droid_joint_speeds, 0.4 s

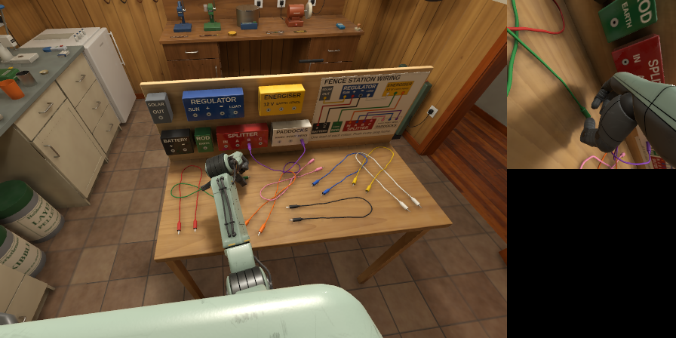R joints -99 28 86 -25 -76 -10, 70 677 29, 47 5 -88, -12 99 -1, 11, tips 23 35 129, 23 79 131, 7 52 90, -13 49 80. Torso joints 624. Base. Head 83 48. Camera 40 79 742, 8 66 -74, 99 -12 0

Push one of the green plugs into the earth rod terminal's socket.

[0.01, 0.03, -0.11, 0.00, 0.08, 0.02, 0.91, 0.000, 0.000, 0.000, 0.000, 0.000, 0.000, 0.000, 0.000, 0.000, 0.000, 0.000, 0.000, 0.000, 0.000, 0.000, 0.000, 0.00, 0.00]
